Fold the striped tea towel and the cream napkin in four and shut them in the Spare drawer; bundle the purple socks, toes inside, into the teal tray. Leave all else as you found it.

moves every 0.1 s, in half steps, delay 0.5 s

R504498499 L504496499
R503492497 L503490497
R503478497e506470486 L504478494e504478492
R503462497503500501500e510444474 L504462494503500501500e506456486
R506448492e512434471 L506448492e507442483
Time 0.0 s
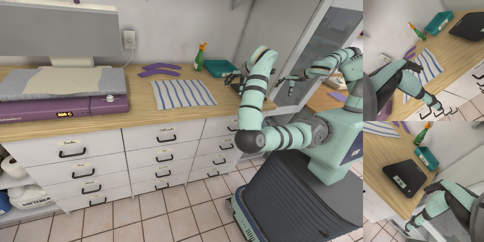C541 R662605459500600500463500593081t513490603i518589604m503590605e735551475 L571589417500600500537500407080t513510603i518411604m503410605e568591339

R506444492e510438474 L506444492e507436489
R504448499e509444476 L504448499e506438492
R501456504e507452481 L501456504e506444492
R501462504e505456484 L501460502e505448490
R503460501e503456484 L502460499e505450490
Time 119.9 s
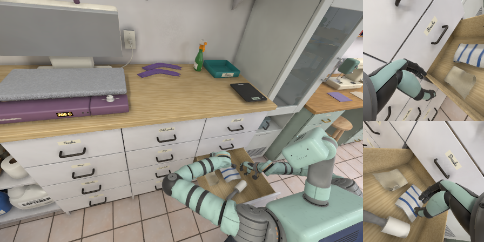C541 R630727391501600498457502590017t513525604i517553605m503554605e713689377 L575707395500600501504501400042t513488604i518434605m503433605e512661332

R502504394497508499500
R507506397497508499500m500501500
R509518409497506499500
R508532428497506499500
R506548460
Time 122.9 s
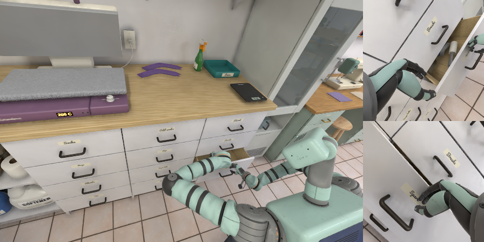C541 R624751419480585548466448579013t513527604i517552605m503552605e700681389 L575707395500600501504501400042t513488604i518434605m503433605e512661332

R491496526
R494496521e482494508
R495496518
R496496514m500504502
R497496511
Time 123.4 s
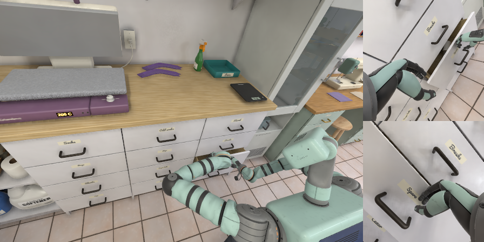C541 R621751432479584550467446577012t513527604i517552605m503551605e695679390 L575707395500600501504501400042t513488604i518434605m503433605e512661332

R498496507
R498496507
R497496505
R499496504
R499496504
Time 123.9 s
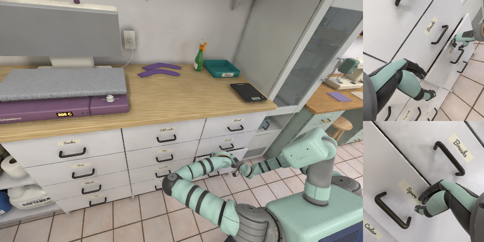C541 R620751437479584550467446577013t513527604i517552605m503552605e693678392 L575707395500600501504501400042t513488604i518434605m503433605e512661332

R499496504
R499496504m500503500
R499496504
R499496504
R499496504
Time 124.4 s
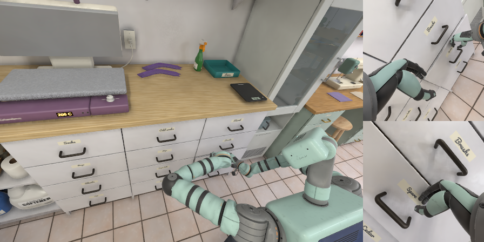C541 R619751439479584550467446577013t513527604i517552605m504552606e692678392 L575707395500600501504501400042t513488604i518434605m503433605e512661332

R499496504
R499496503m499503501
R499496503
R499496504
R499496504m500503502
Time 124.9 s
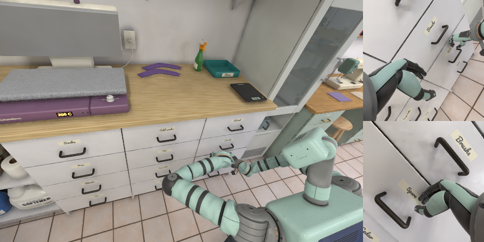C541 R619751440479584550467446577012t513527604i517552605m504552605e691678392 L575707395500600501504501400042t513488604i518434605m503433605e512661332

R501496504
Rm500504502
R501498502m500504501
hold
Rm500505501
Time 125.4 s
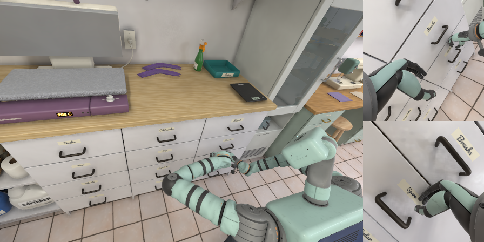C541 R618751441479584550467446577012t513527604i517552605m503552605e691678392 L575707395500600501504501400042t513488604i518434605m503433605e512661332

hold
R502496499t500496500i500504500m500510501 L500494500t500501500i500499500m500499500
R505490488497498499500t500491501i500509501m500517501 L497482499
R509482474495496497500t500486500i500514500m500520500e513482506 L493468498503500501500
R512472460491496499500t500487500i500512500m500523499e522474510 L491452497504498501500
R514464451489496497500m500513499 L489442497504498501500
R512446452490496495500t500496500m499500500 L487440498504500501500
R507426458490494495500m500493500e532450515 L485438499504500501500
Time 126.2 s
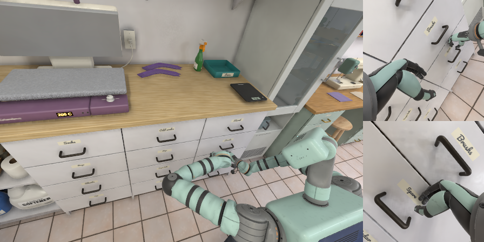C541 R619751441479584549466446577019t513524604i517555605m504556605e692677392 L574706395500600501504501400043t513489604i518433605m503433605e511660332

R504410465491494497500e528438516 L487438498504498499500
R500400473492494496500e524432515 L487440498504498499500
R499396477492496496500e521430512 L487440498504500501500
R499396477492496494500e518430509 L484440497504500501500
R498396475492494494500e517428507 L485438499504498501500
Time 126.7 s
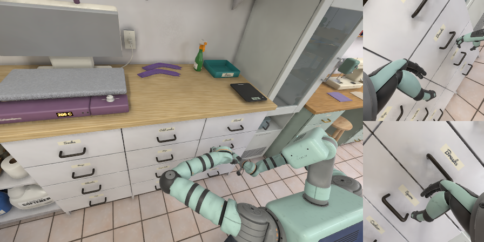C541 R621739429480589541462454580046t513511604i517567605m503572605e701667395 L571692395499600505504505400043t513489604i518433605m503433605e508652330

R498396475492494496500e516428503 L487440498504498501500
R499396477492494496500e513428500 L487440498
R497394478492494496500e511428496 L487438498504500501500
R495394478492496496500e509428495 L487438498504498501500
R494392481492498496500 L487440498504498501500
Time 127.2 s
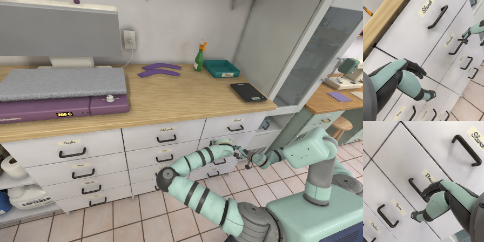C541 R621712423482592534456461581044t513511604i517567605m503568605e707648398 L567676395499600509506509401043t513489604i518433605m503433605e505642327

R493392485492500496500 L487440498504498501500
R492392488492500496500 L486440496504500501500
R490394489494500496500e496434487 L486438496504500501500
R489394491495502497500 L487440498504498501500
R489394493495502497500 L487440498504498501500
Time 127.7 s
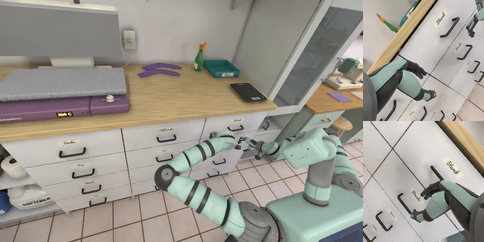C541 R620684417483595527452468582044t513511604i517567605m503568605e711629397 L563660395499599513507513401043t513489604i518433605m503433605e504633324

R489394493495502497500 L487440498504500501500
R489394493495502497500 L487440498504500501500
R489398493495502497500 L487440498504498501500
R492412494497502497500 L489448497504498499500
R494432494497502497500 L491460499
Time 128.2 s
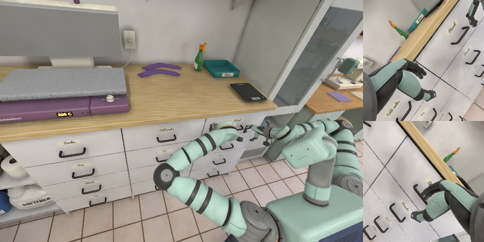C541 R618655415487597522452474584044t513511604i517567605m503568605e710611392 L558644395498599517508517402043t513489604i518433605m503433605e504626321

R497462497 L496478499503500501500
L501492497
hold
hold
R501496497
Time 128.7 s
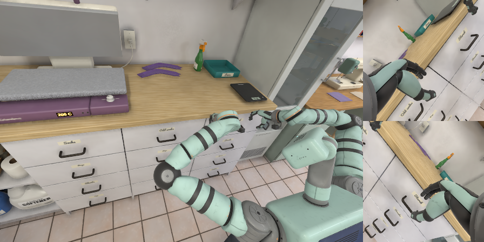C541 R615631413490598518452479585044t513511604i517567605m503568605e706600388 L555630395499598520509520402043t513489604i518433605m503433605e504621319

hold
R501490496 L501490497
R502474493503500501500e499486496 L503472495502500499500e504478494
R504454492e500472494 L504452492e506456487
R503440491503500501500e499460490 L505438490503500501500e510442484
R502442493e497462490 L504442492e511446488
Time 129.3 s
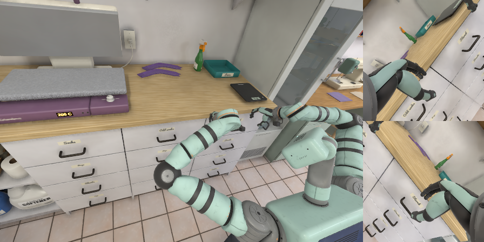C541 R615630413490598518453479586044t513511604i517567605m503568605e705599388 L555630395498598521508521403043t513489604i518433605m503433605e504621319

R502458499e498470492 L500458500e508458493
R501470504e498476494 L499470504e506466494
R501472502e497478497 L501472502e506470494
R500464500e498470494 L502462499e508462491
R501460497500500500500e497464490 L501458497e509456489
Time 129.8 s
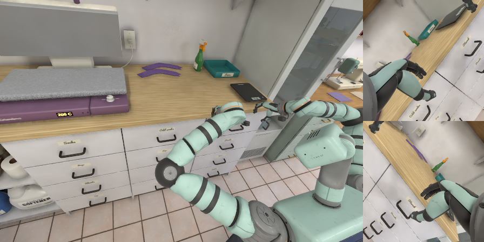C541 R615617411489597520453477585044t513511604i517567605m503568605e706590385 L555617393498597522508522403043t513489604i518433605m503433605e506609315

R502468499e496472495 L502468499e510460493
R499486504498500501500e496486499 L499486504497500499500e507470496
R500502506e497502503 L498502507
R499506504e496510506
R500498500500500500500e497506503
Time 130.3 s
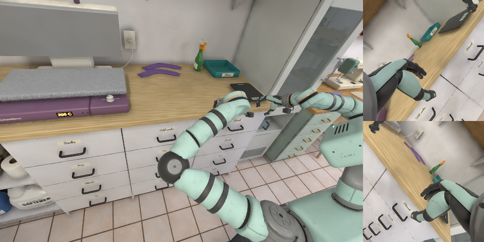C541 R615608412490598519453478585044t513511604i517567605m503568605e706581382 L555608394498598522508522403043t513489604i518433605m503433605e508597312

Re497506503
R503492495
hold
Le501474491
Re496504501 Le505452484
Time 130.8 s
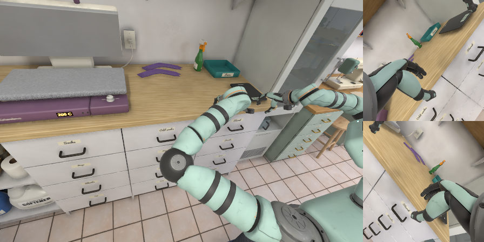C541 R615608414490598518453479586044t513511604i517567605m503568605e705579382 L555608395499598520508520402043t513489604i518433605m503433605e509593311

Le508448480
Le511448482
Re498502501 Le512456486
Le515454487
Le517452486
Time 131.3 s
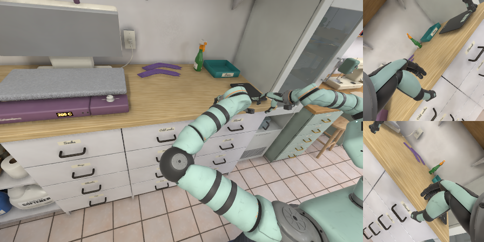C541 R615608414490598518453479586044t513511604i517567605m503568605e705580383 L555608395498598521508521403043t513489604i518433605m503433605e509588308

Le520454489
L503496497e520458491
Le525454492
Le527452491
Le523462495
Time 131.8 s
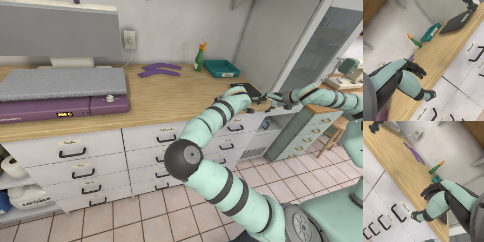C541 R615607413490598518453479586044t513511604i517567605m503568605e705579382 L555607395498598521508521403043t513489604i518433605m503433605e513574303

hold
hold
hold
B501500500
B505503500
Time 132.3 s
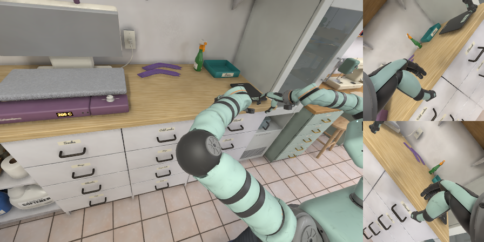C541 R615607413490598518453479586044t513511604i517567605m503568605e705579382 L555607395499598521508521403043t513489604i518433605m503433605e518562299

L501496497 B513507500
B520511500
B527516500
B534520500
B540522500
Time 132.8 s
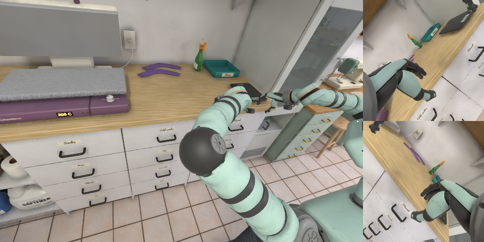C541 R615607414489598518453479586044t513511604i517567605m503568605e704579383 L555607395498598521508521403043t513489604i518433605m503433605e518561300

B546525500
B551528500
B554531500
B557532500
B559533500
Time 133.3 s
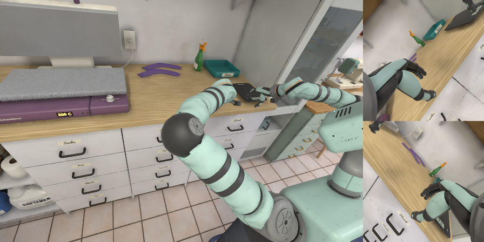C541 R601607427490598518453479586044t513511604i517567605m503568605e691579396 L541607408498598521508521403043t513489604i518433605m503433605e505562313

B560534500
B560534500
B560534500
B558533500
B555531500
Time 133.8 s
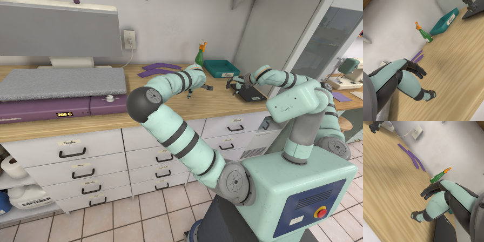C541 R576607451490598518453479586044t513511604i517567605m503568605e666579420 L516607432498598521508521403043t513489604i518433605m503433605e480562336

B552528500
B547526500
B541524500
B536520499
B530516500
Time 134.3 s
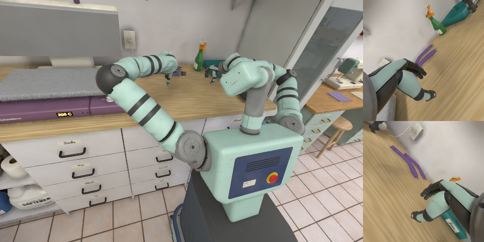C541 R549608476490598518453479586044t513511604i517567605m503568605e639579445 L489608458499598521508521403043t513489604i518433605m503433605e453562362

B522513500
B515509500
R504494494 B508504500
hold
hold
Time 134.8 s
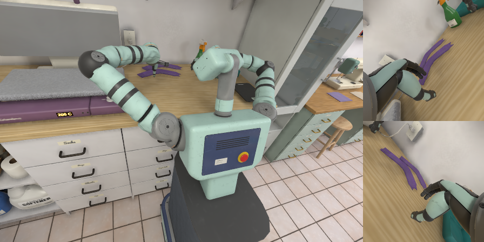C541 R531607494490598518453479586044t513511604i517567605m503568605e622579462 L471607475499598521508521403043t513489604i518433605m503433605e435561379

hold
hold
R497500503 L497500505
R485506519503504501500 L492506521502500499500e499514523
R472514538505508503500 L486514540504498501500e500520538
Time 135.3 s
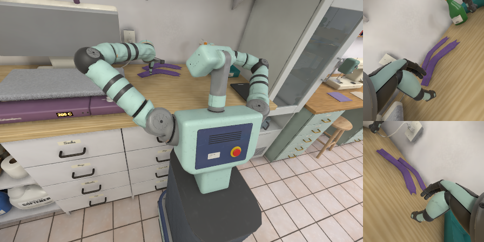C541 R528607497490598518453479586044t513511604i517567605m503568605e618579466 L468607478498598521508521403043t513489604i518433605m503433605e431561382

R456522558507512502500 L476524562504496501500
R445526572508514504500 L471528579506496500500
R440532576509516503500 L468532584509496501500
R440530576509516503500 L468530584509496501500
R440528576510516505500 L467528582509496501500
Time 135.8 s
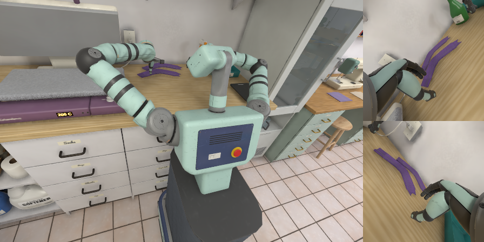C541 R525609501490597520455478587044t513511604i517567605m503568605e614581467 L466609483498598522509522403043t513489604i518433605m503433605e431564386

R444528575512516505500 L471528579509496501500e530530566
R453524563511512503500 L476524569507496502500
R465520547509510503500 L481518552507496502500
R482524523509506503500 L490522528509498503500
R495530504509502503500 L497528505511500503500
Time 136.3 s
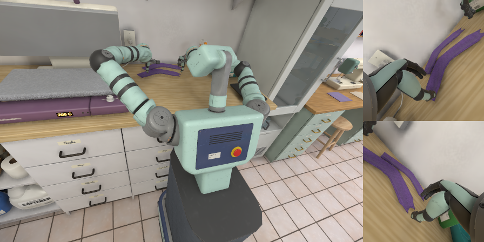C541 R508618523491596527469472591044t513511604i517567605m503568605e593589471 L457618506497596527512527404044t513489604i518433605m503432605e435570402

R503528497508500504500 L503528497
R504522494 L506524494
R512512486500498500500e512504505 L512512486
R521502472e525490505 L521504472498500501500
R529502459497496499500e538494507 L530500461
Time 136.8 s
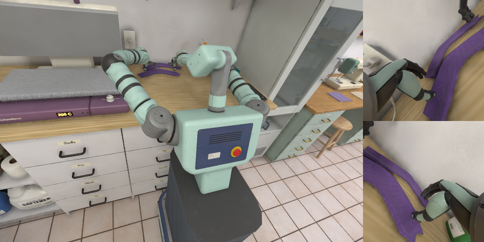C541 R500626534492593535477464590044t513511604i517567605m503568605e580596469 L452626518495594533514533407044t513489604i518433605m503432605e439576411

R537500450496496499500t499496500 L537500452496500499500
R543500444493496498500t499495500 L541500445t501504500
R545500437493494498500 L546500439496500499500t501505500
R548500432493494498500t499494500 L550500433494500500500e496482480
R551502429491494497500 L551500431493500498500t501506501e501480485
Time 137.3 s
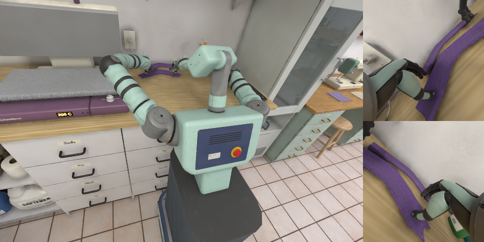C541 R503629528490593535475463590041t513514604i517567605m503568605e587595471 L456630513495594533514533407041t512486604i518433605m503432605e437576409

R552502427491494497500t499494501 L553500428493500498500
R552502427492494496500e552482492 L555500428494500500500t501506501
R552502427492494496500t499494501 L555502428494500500500
R552502427492494496500t499493500 L553502428493500498500
R549502430492494496500t500493500 L549502432491500499500t501505500
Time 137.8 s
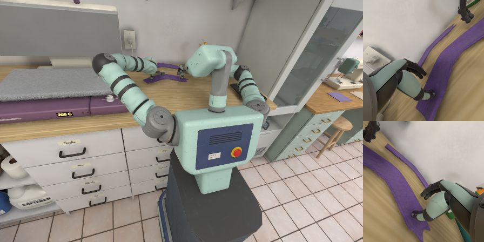C541 R516630511490595530470468590042t513513604i517567605m503568605e603592472 L468630497496596529514529406042t513487604i518433605m503432605e434572402

R546502435492494496500t500493500 L547502437
R542504442492494496500t500493500 L542502442496500499500e515480500
R536502449493494498500 L538502448494500500500t501505500
R530502455495496497500 L530502457
R524498465 L523498467
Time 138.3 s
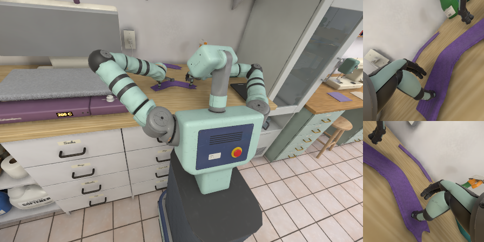C541 R530630492490597524464474590044t512512605i517567605m503568605e617587469 L482630478497597524515524404043t513489605i518433605m503432605e434567398

R514482479497498499500 L515482481
R504468492 L506468492
R499472498t500501500 L501472497t500499500
Rt500505500 Lt499496500
L501496497
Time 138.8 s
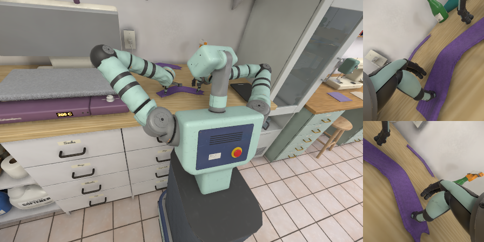C541 R539630479491598520460478589046t513510604i517567605m503568605e625584466 L491630465497598521514521403045t513490605i518433605m503432605e437563397

hold
R501498497
Lt500499500
L499498498
L497498499
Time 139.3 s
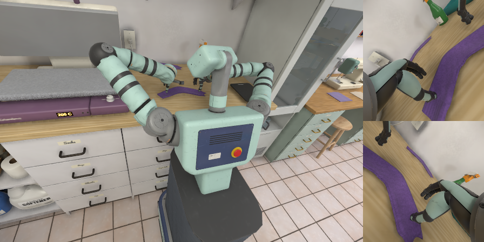C541 R539626478491598519459479589046t512509605i517567605m503568605e626582464 L492626465497598521514521403045t513491605i518433605m503432605e438561395

hold
hold
hold
Re497512505
Re494542514
Re492566521
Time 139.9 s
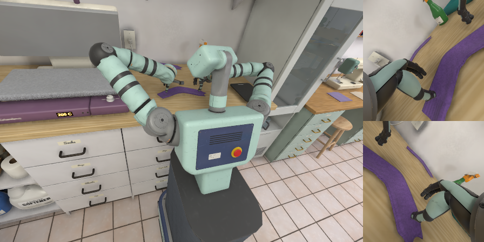C541 R540626478491598519459479589045t512510605i517567605m503568605e626582464 L492626465497598521514521403044t513489605i518433605m503432605e437561395

Re490578522
Re483582520
Re480584517
R499498503e475578512 L498498501
R490496522504504501500e474560510 L490496520502500499500
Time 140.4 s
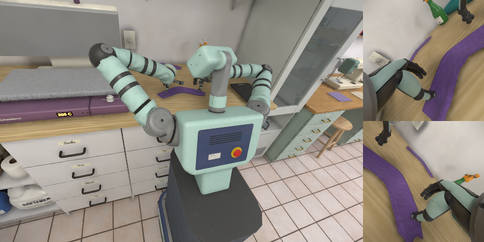C541 R539626478491598519459480589045t512510605i517567605m503568605e626589467 L492626465497598521514521403044t513489605i518433605m503432605e437561395

R481496544509506501500e471542507 L480494542504500501500
R471494566513508502500 L471494566507500502500
R465492581516510503500 L463492581511500501500
R463492588516512503500 L460494586513500500500e500524527
R462492590518512505500 L460492586513500502500
